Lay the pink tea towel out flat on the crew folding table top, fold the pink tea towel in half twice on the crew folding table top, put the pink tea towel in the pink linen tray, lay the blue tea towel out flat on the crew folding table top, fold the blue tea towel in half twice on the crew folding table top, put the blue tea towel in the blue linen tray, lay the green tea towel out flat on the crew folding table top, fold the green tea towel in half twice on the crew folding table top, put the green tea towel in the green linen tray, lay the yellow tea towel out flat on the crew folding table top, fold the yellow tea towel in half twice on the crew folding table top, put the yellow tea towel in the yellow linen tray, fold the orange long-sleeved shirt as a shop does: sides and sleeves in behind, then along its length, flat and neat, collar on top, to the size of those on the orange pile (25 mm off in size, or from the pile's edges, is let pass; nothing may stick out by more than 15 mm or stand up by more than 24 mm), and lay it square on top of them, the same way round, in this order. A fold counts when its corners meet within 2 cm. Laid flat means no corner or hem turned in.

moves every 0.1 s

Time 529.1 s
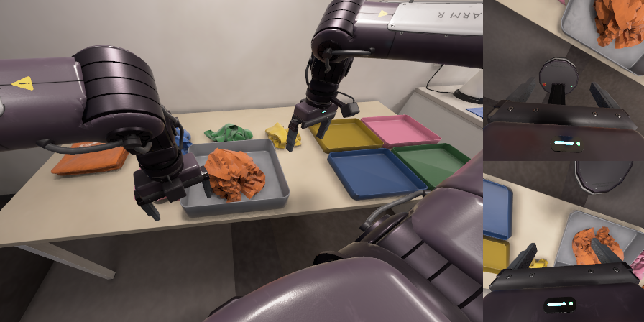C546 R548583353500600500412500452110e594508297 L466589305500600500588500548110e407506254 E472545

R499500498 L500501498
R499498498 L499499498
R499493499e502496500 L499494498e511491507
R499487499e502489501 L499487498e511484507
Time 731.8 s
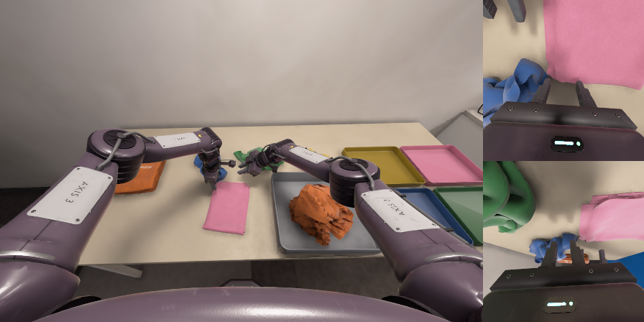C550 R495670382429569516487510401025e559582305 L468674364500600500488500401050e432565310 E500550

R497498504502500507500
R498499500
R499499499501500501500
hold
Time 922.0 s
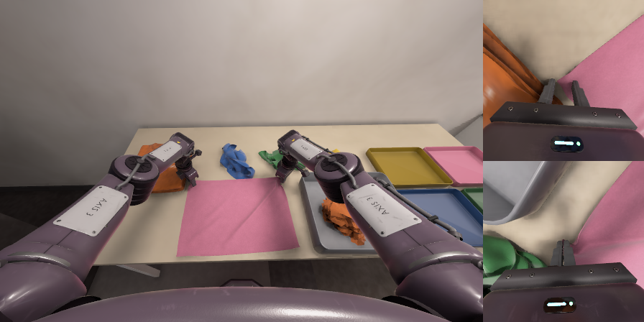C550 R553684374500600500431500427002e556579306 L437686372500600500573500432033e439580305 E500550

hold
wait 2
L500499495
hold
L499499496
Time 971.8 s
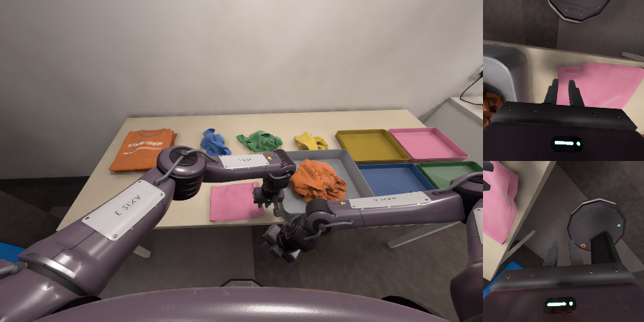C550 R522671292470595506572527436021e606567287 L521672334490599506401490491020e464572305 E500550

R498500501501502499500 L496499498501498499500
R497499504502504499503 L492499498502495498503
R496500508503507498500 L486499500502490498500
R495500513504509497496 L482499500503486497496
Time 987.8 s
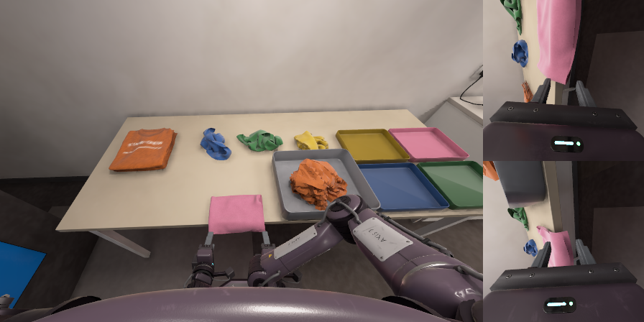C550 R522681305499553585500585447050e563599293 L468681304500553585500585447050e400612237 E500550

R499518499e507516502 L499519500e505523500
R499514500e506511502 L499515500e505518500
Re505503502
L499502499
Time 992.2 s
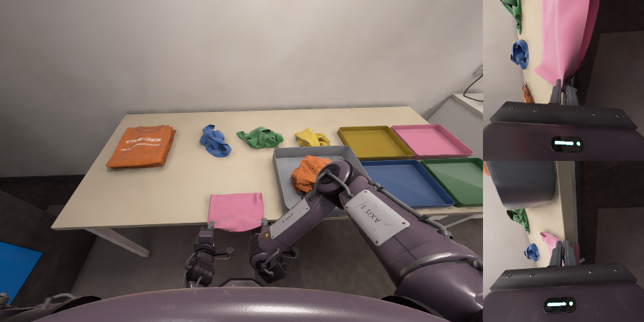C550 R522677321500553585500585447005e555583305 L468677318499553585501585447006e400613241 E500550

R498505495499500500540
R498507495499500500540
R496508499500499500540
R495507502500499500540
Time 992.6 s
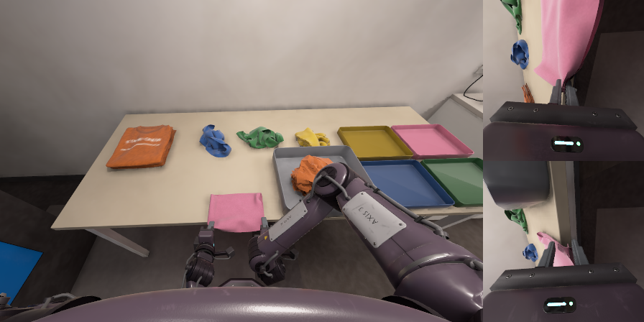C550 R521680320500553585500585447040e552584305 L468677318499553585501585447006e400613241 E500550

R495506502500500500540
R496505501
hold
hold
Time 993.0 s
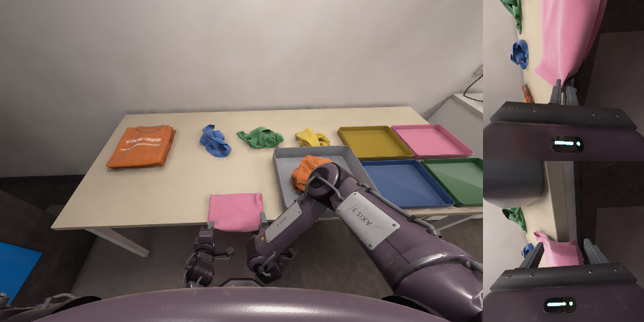C550 R520682321500553585500585447080e549584305 L468677318499553585501585447006e400613241 E500550

hold
hold
R499501500501500499500
R499500502503500499500
R500500504505500500500
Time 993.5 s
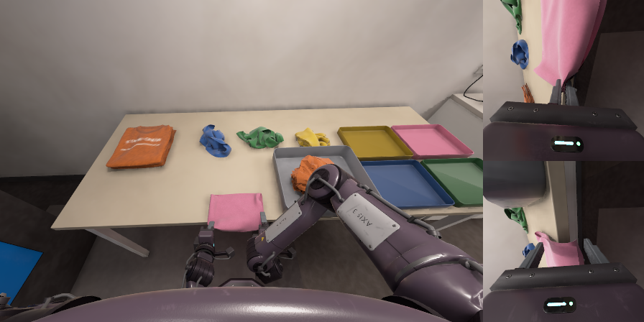C550 R521681322500550586500586450080e550585304 L468677318499553585501585447006e400613241 E500550

R500500504506500500500
R499499504507500500500
R499498504507500500500
R500499504506500500500
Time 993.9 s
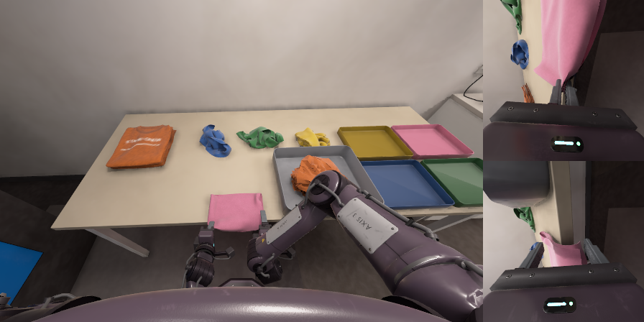C550 R521681324500543590500590457080e551589302 L468677318499553585501585447006e400613241 E500550

R500498504506500500503
R500497501
R500495499501500500497
R499495498
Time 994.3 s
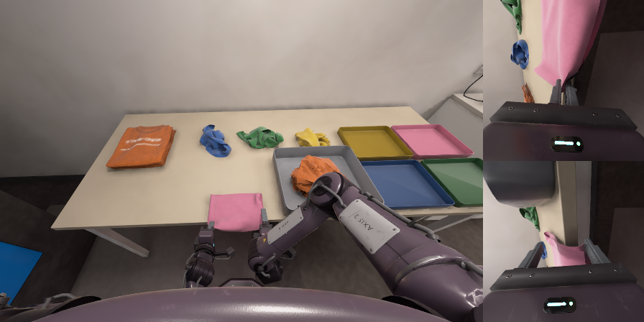C550 R521679325500538593500593462083e552590302 L468677318499553585501585447006e400613241 E500550

R498496496501500500488
R498497494
R499499493500500500493
R499499493
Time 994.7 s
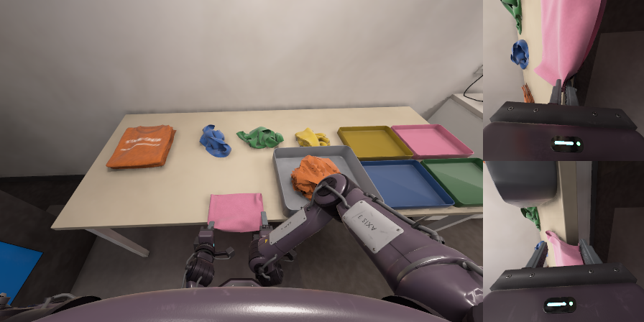C550 R521678323500538593500593462064e555591301 L468677318499553585501585447006e400613241 E500550

R499498493500500500490
R499498493
R499498493500500500494
R498498495
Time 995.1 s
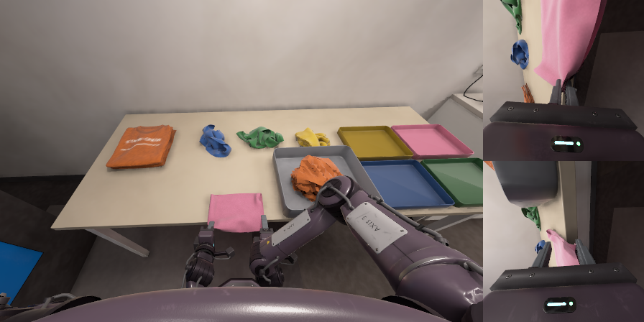C550 R521676320500538593500593462048e557592300 L468677318499553585501585447006e400613241 E500550

R499499496
R499500497
hold
hold
R499500499501499500496
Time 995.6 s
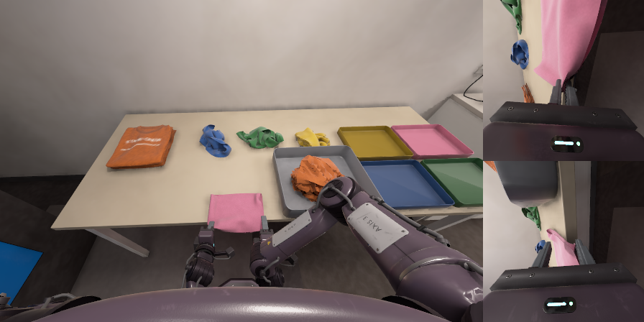C550 R521676320500538592500592462048e558592300 L468677318499553585501585447006e400613241 E500550

R500499499500499500488
R499498499500500500500
R499499499500501499484
R499500500
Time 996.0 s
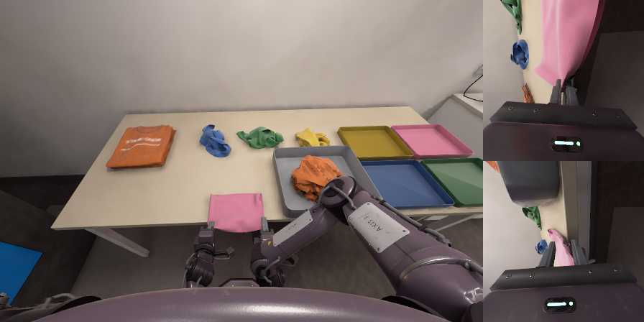C550 R521676319500538593500593462031e559592300 L468677318499553585501585447006e400613241 E500550

R499500502500500500496
R498501503
R498501503501500500497
R499501502
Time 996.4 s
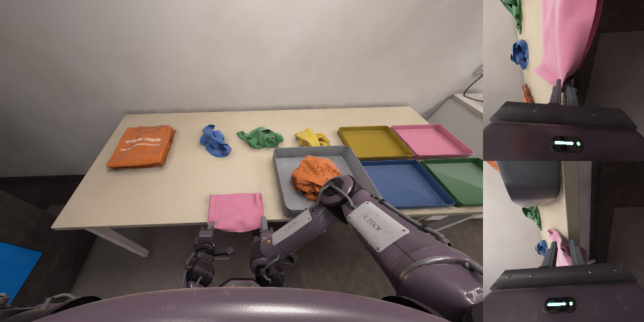C550 R521675321500538593500593462024e558591301 L468677318499553585501585447006e400613241 E500550

R499501501
R499501501
hold
hold
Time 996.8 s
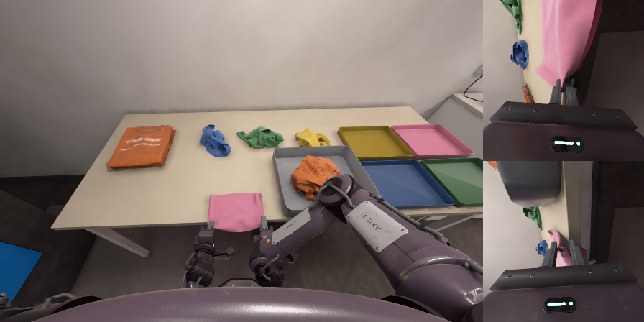C550 R521676322500537593500593463024e558591301 L468677318499553585501585447006e400613241 E500550

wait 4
R499501499500500500496
R499501499500500500490
R499502499
R499502499500500500490
R499503498
R498503498500500500492
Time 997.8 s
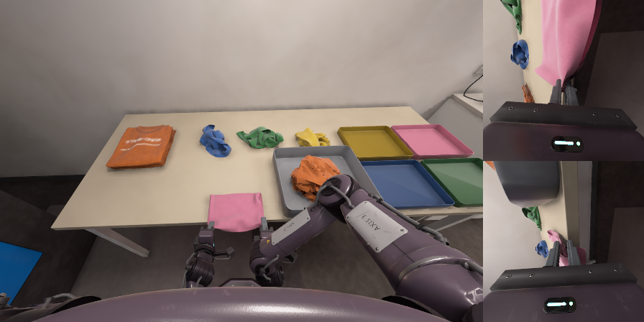C550 R521676321500538593500593462014e557591301 L468677318499553585501585447006e400613241 E500550

R498503498
R499503498500500500495
hold
hold
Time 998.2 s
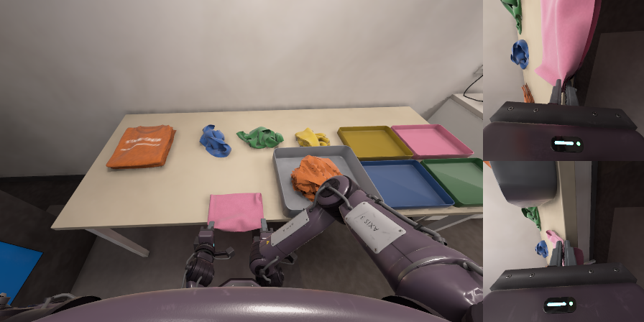C550 R521677321500537593499593463004e557592301 L468677318499553585501585447006e400613241 E500550

R499502499
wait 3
R499501499
R499499499
R499496500
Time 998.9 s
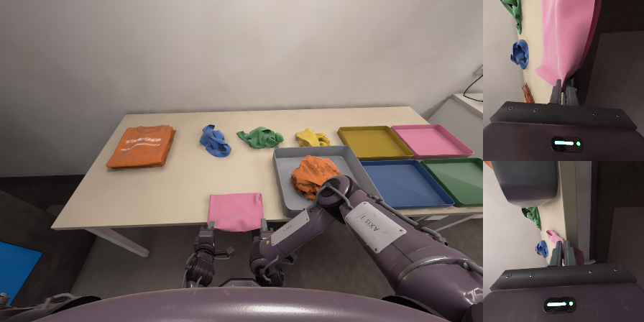C550 R521677321500538593500593462004e557591301 L468677318499553585501585447006e400613241 E500550

R498493501
R497491502
R498491502
R498491501
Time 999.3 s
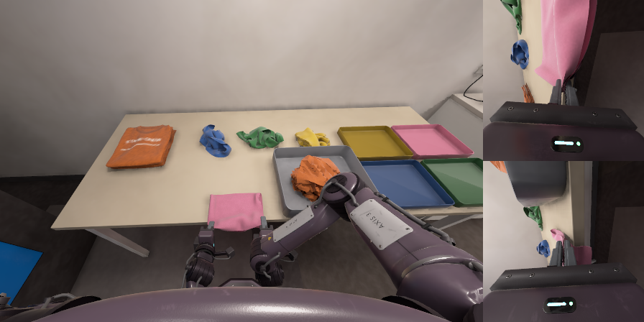C550 R521673322500538592500592462004e559590301 L468677318499553585501585447006e400613241 E500550

R498492501
R499495501
R499498500
R498499499
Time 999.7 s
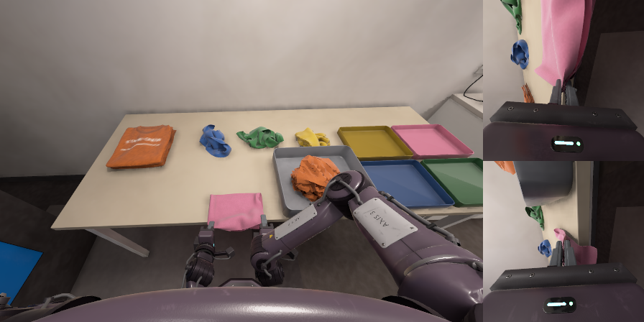C550 R521671323500538593500593462004e561589302 L468677318499553585501585447006e400613241 E500550

hold
hold
hold
R499503499
R498506498
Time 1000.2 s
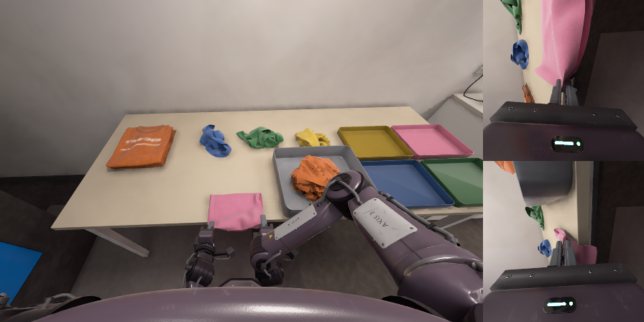C550 R520671323500538593500593462004e561589302 L468677318499553585501585447006e400613241 E500550

R496508497
R495509497
R496510497
R496509497500499500508
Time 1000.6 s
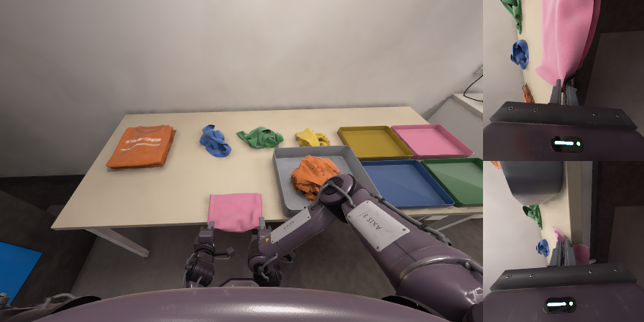C550 R519675322500538593500593462004e558591301 L468677318499553585501585447006e400613241 E500550

R497505498
R498502499500500500515
R499501499500500499503
R499500499
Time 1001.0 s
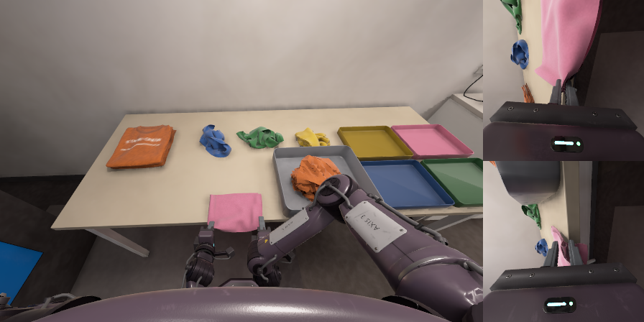C550 R519676322500538593500593462019e556591301 L468677318499553585501585447006e400613241 E500550

R499499499500500500489
R499499500500500500490
hold
R499500500500500500504
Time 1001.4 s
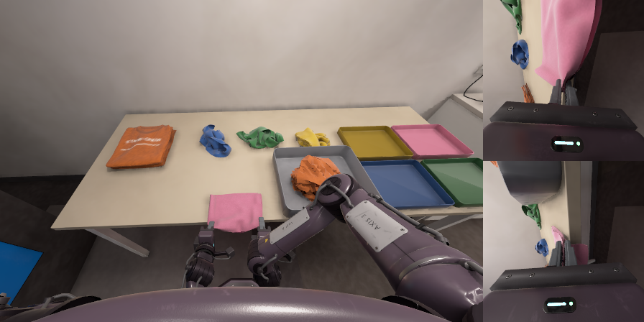C550 R519675322500538592500592462007e557591301 L468677318499553585501585447006e400613241 E500550

R499499499
R499499499
hold
R498500500501500500504
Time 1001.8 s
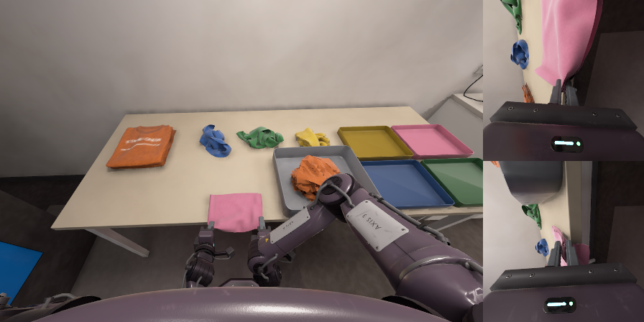C550 R519675322500538593500593462014e557590301 L468677318499553585501585447006e400613241 E500550

R499499500
hold
R499499499
R499499500500500500504
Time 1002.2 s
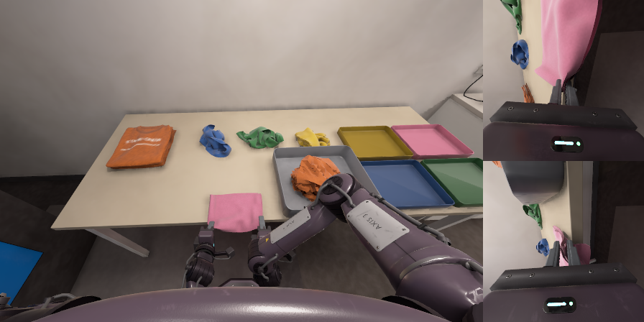C550 R519674322500537593500593463018e557590301 L468677318499553585501585447006e400613241 E500550

hold
R499500500
hold
R499500499500500500504
R499499498
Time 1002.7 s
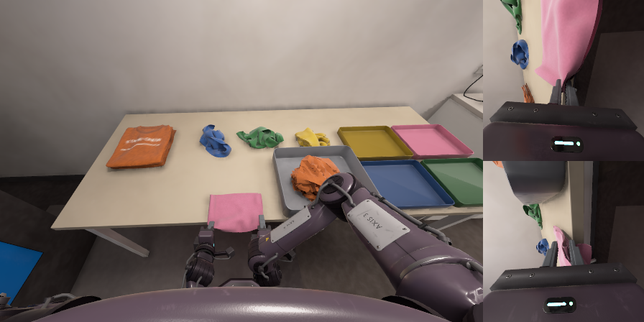C550 R519674322500538593500593462022e558590301 L468677318499553585501585447006e400613241 E500550

R499499497500500500505
R499499492
R498498486500500500505
R498497482e516509492
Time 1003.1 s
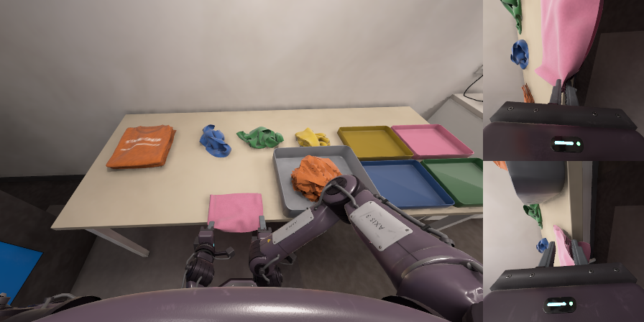C550 R519673319500538593500593462032e560591300 L468677318499553585501585447006e400613241 E500550

R498498482500500499504e515510492
R497499483
R497501486501500500528
R497509491
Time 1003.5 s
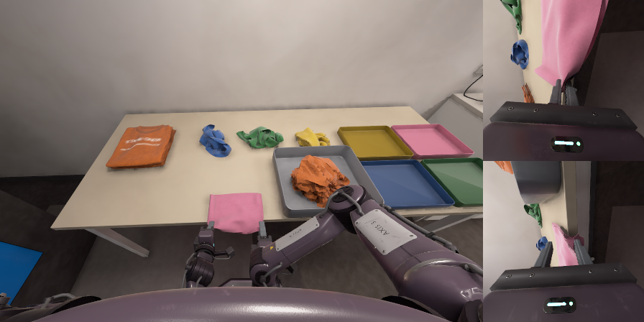C550 R518672312500538593500593462050e564596296 L468677318499553585501585447006e400613241 E500550

R497516496500500500530
R496517499
R497515500
hold
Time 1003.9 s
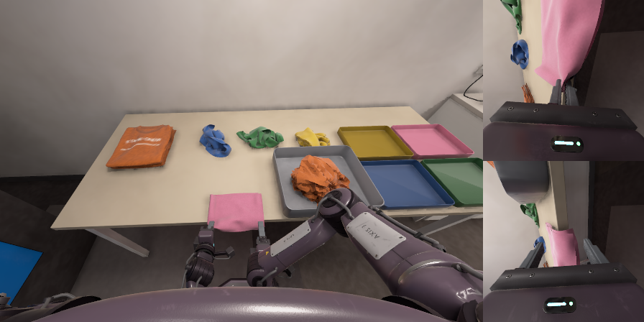C550 R517678312500538593500593462080e558598296 L468677318499553585501585447006e400613241 E500550

R499503499
hold
hold
hold
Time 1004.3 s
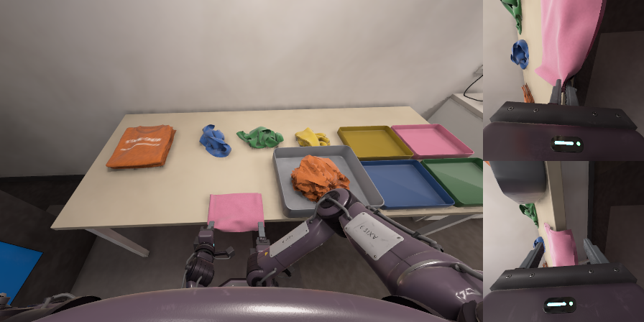C550 R517679312500538593500593462080e557598296 L468677318499553585501585447006e400613241 E500550

hold
hold
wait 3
R499502503
R499504507500500500505
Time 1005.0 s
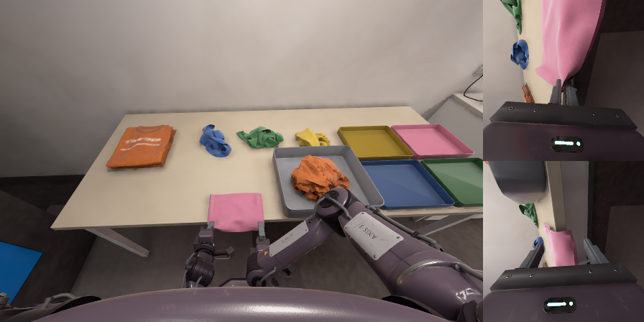C550 R517679313500538592500592462080e557598296 L468677318499553585501585447006e400613241 E500550

R498505510
R497506512
R498505512
R499503512500500500497
